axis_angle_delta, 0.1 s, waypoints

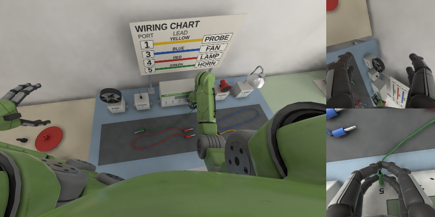R 450 -266 52, -1 0 -100, 12 99 0, 0, tips 19 -1 145, 18 5 147, -18 10 146, -18 -12 147. L 395 439 349, 70 -11 -70, 69 -15 71, 126, tips 18 74 147, 18 -74 147, -18 -74 147, -18 74 147. Base. Head -9 63. Camera 92 -9 774, 45 -7 -89, -15 -99 0

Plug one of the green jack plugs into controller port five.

right position: 0.5 -0.1 0.0; rotation: -0.13 -0.69 -0.71 0.5; gripper: 0.0; thumb: 0.0 2.5 -1.7; index: 0.0 -3.9 -2.9; middle: 0.0 -3.9 -2.6; ring: 0.0 4.0 -2.7
left position: 0.2 0.0 -0.1; rotation: 0.28 0.03 -0.96 0.3
base: 0.1 0.1 0.0
head: 0.4 -0.4
